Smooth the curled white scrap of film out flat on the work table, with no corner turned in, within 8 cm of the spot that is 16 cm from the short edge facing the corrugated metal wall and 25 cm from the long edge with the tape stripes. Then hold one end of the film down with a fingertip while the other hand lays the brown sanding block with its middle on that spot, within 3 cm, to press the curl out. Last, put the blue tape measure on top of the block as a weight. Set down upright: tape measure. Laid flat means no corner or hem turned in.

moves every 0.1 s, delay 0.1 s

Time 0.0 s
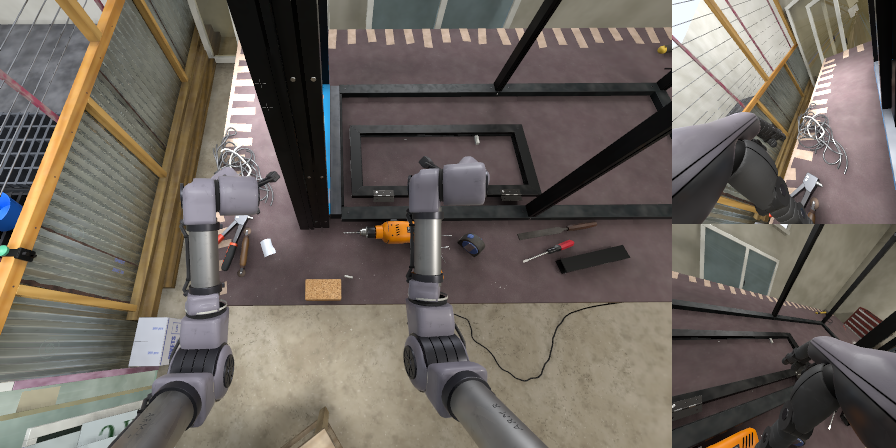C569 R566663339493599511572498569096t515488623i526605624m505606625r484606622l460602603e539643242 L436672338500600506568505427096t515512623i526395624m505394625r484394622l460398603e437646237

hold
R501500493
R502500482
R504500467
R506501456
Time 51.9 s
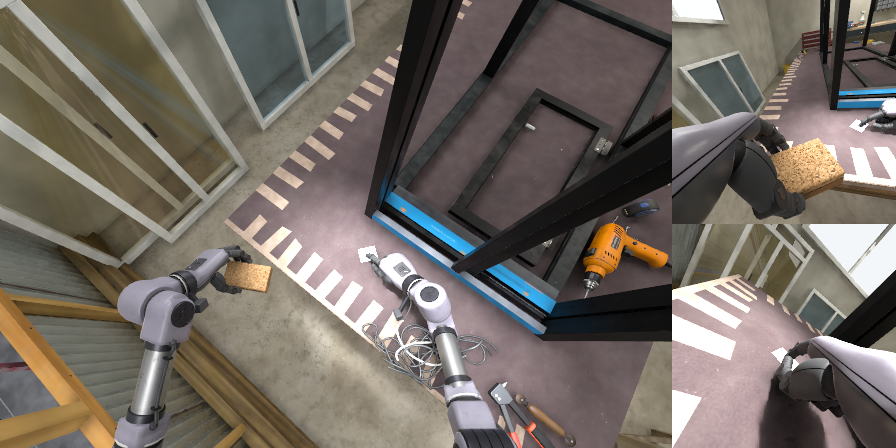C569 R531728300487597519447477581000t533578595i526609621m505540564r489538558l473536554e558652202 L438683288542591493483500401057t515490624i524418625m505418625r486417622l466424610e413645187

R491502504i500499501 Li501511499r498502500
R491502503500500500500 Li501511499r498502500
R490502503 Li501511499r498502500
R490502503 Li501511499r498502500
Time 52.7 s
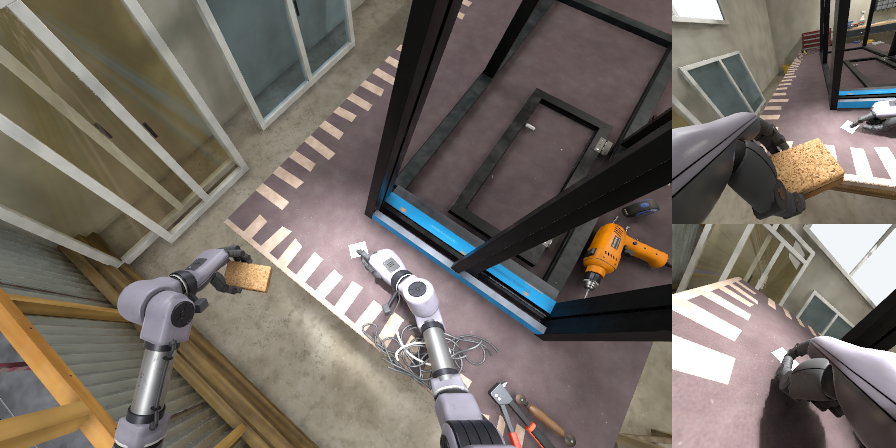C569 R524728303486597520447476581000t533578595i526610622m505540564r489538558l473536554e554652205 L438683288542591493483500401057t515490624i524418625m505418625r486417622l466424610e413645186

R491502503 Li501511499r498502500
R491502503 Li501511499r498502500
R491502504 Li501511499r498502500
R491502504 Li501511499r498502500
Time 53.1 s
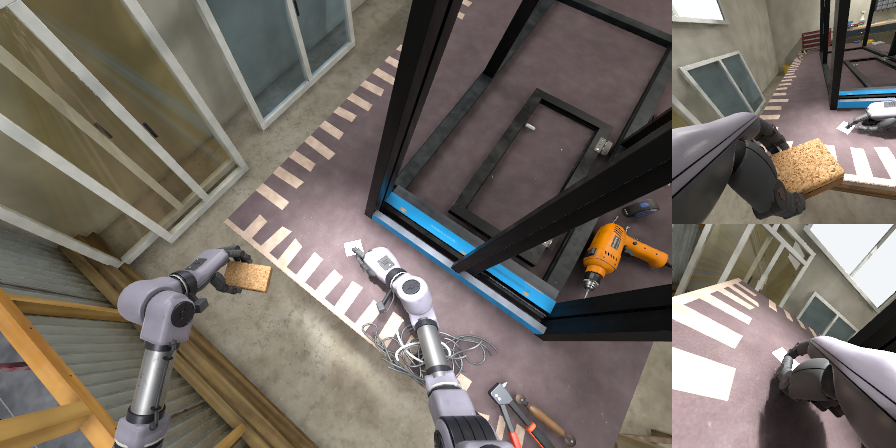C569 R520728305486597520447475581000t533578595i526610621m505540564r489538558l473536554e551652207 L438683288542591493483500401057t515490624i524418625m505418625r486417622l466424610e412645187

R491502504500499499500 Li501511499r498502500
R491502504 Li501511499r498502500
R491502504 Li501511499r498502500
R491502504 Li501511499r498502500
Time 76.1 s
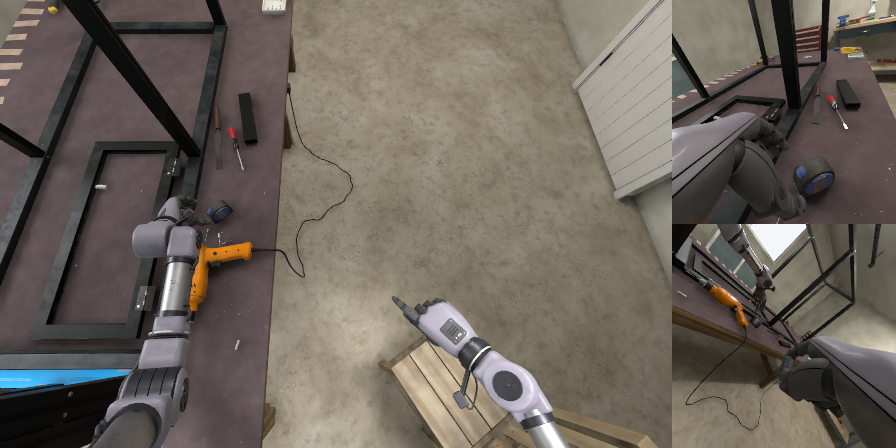C569 R543679264486591539430463561000t533578595i526610622m505540564r489538558l473536554e595624160 L396703338532590528567500426062t515492625i524414625m505415625r486414622l465418611e419646229

hold
hold
L503506508500499501500
L506512516
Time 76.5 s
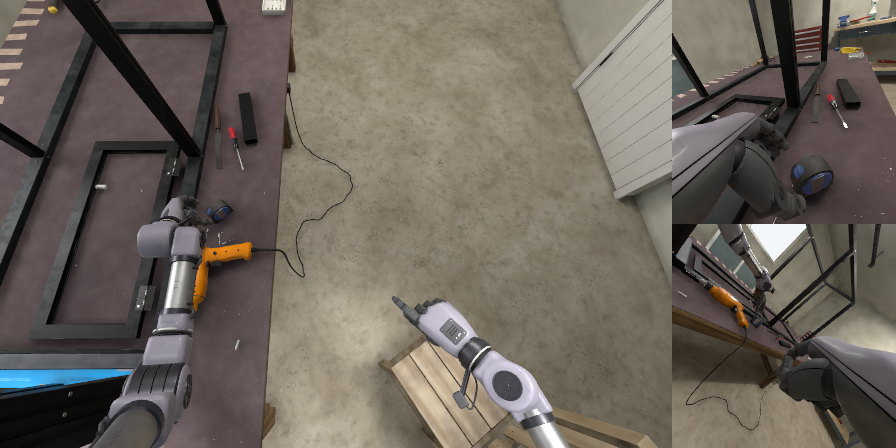C569 R543679264486591539430463561000t533578595i526610622m505540564r489538558l473536554e595624160 L396703339532590529567500426062t515492625i524414625m505415625r486414622l465418611e420646230

L509516518
L509518512
L507521506
L507519505
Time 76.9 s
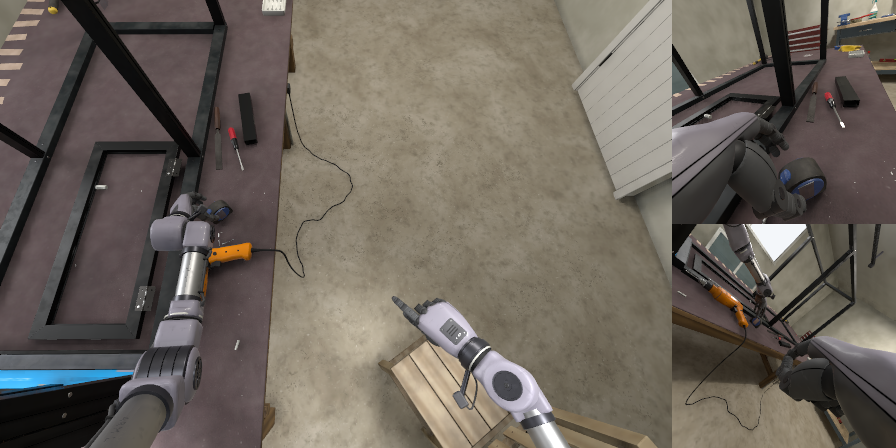C569 R543679264486591539430463561000t533578595i526610622m505540564r489538558l473536554e595624160 L400710345531591529567500426062t515492625i524414625m505415625r486414622l465418611e424644238

L504511504
hold
hold
hold
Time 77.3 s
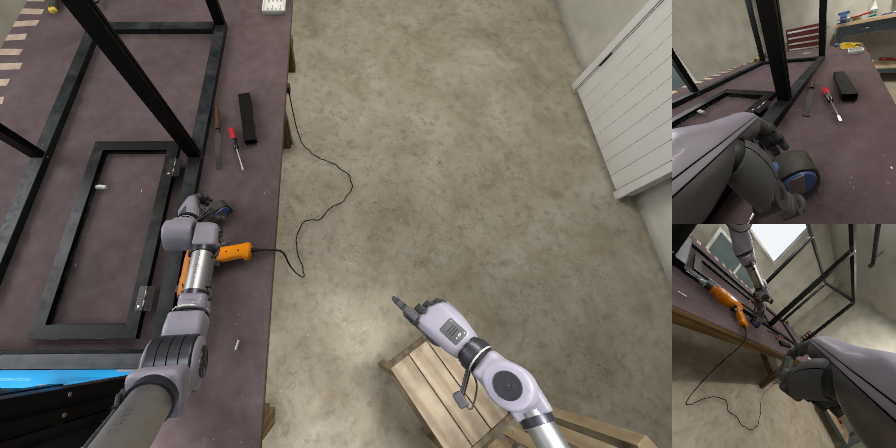C569 R543679264486591539430463561000t533578595i526610622m505540564r489538558l473536554e595624160 L401714346531591529567501426062t515492625i524414625m505415625r486414622l465418611e426643241

hold
hold
L500500500499504500500
L499500501499507500500
L498500502500511500500
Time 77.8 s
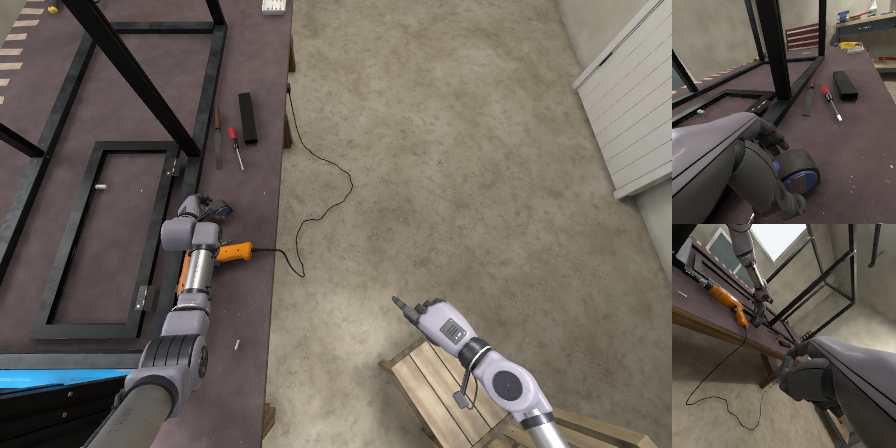C569 R543679264486591539430463561000t533578595i526610622m505540564r489538558l473536554e595624160 L401714346532591527565500424062t515492625i524414625m505415625r486415622l465418611e425643241

L498500502500514500500
L498500502500516500500
L498499502500517500500
L498499503500517500500
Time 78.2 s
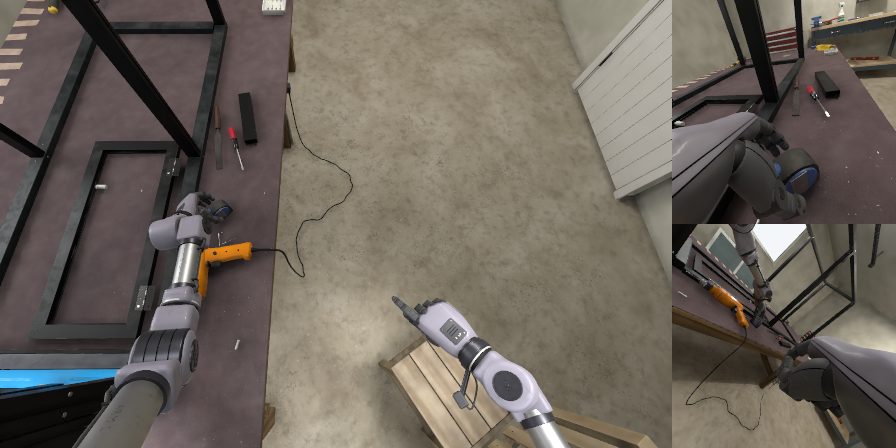C569 R543679264486591539430463561000t533578595i526610622m505540564r489538558l473536554e595624160 L400715346536591521549500413062t515492625i524414625m505415625r486414622l465418611e420640245

L498500502499517500500
L499500503500515500500
L499499502500513500500
L499499501500511500500
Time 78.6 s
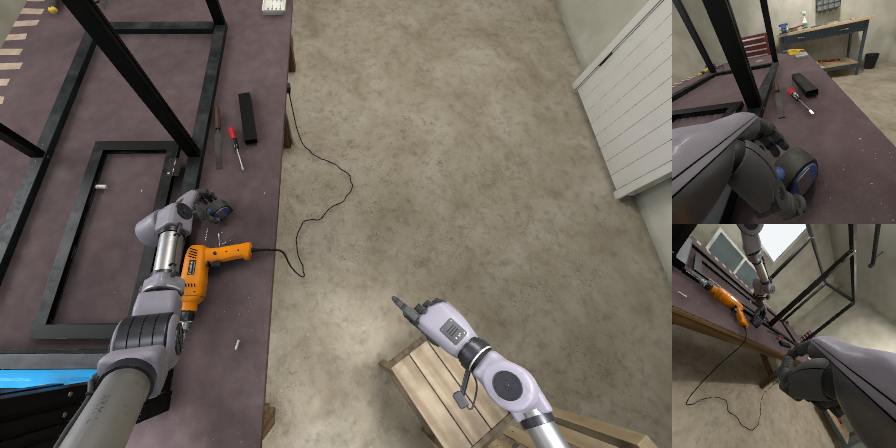C569 R543679264486591539430463561000t533578595i526610622m505540564r489538558l473536554e595624160 L400714347540591512528500404062t515492625i524414625m505415625r486414622l465418611e415634252

L499499501500508499500
hold
L500500500499501500500
hold
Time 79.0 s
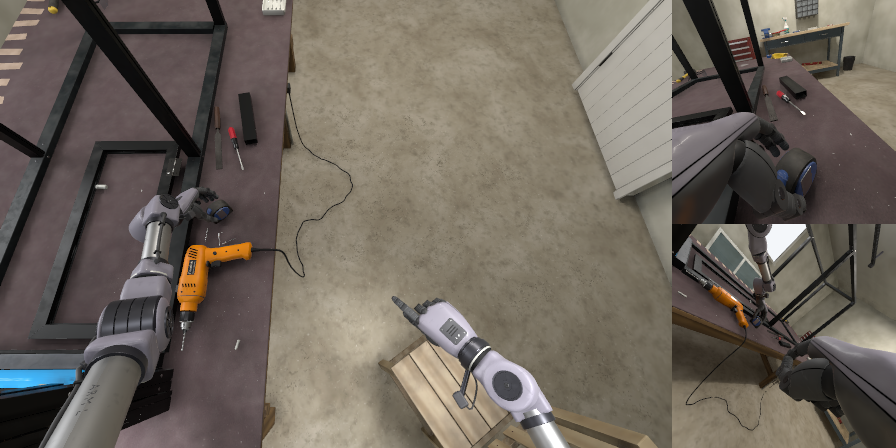C569 R543679264486591539430463561000t533578595i526610622m505540564r489538558l473536554e595624160 L400714347542591508519500402062t515492625i524414625m505415625r486414622l465418611e414631256

hold
L501500500500496500500
L501500499500491500500
L502501497500487500500
